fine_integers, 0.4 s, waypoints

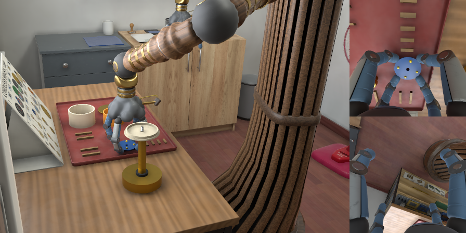R 297 -499 160, 0 0 -100, 0 100 0, 195, tips 0 -110 179, 109 0 179, 0 109 179, -109 0 179. L 556 311 22, 0 0 -100, -89 45 0, 67, tips 0 43 178, 43 0 178, 0 -43 178, -44 0 178. Base. Camera 520 1506 681, -10 -90 -42, -100 9 4
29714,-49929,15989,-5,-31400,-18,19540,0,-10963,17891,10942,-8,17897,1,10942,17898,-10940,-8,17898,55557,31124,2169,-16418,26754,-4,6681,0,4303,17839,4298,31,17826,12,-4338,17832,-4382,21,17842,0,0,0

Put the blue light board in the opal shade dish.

29737,-49914,15992,1,-31410,-12,19540,0,-10956,17894,10935,-12,17900,1,10935,17900,-10935,-12,17900,55550,31134,2509,-16406,26755,-7,5233,0,4126,17795,4052,41,17869,2,-3965,17714,-4011,-34,17752,-15,7,0
